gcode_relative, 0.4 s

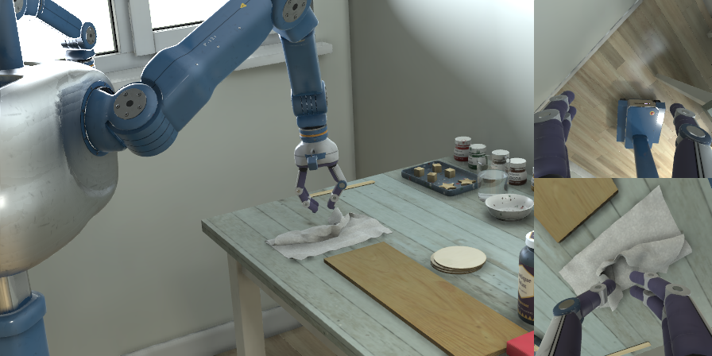R 516 -404 77, 1 -6 -100, -21 97 -6, 19, tips 0 -19 146, 12 17 146, -12 17 146. L 659 225 187, 0 0 -100, 0 -100 0, 126, tips 0 75 145, 12 -74 147, -12 -74 147. Camera -1117 -874 759, 88 32 -34, 31 -95 -8

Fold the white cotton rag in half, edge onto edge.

T1 G91 G1 X0.4 Y0.9 Z-10.5 A0.6 B-0.1 C0.1 S18.8
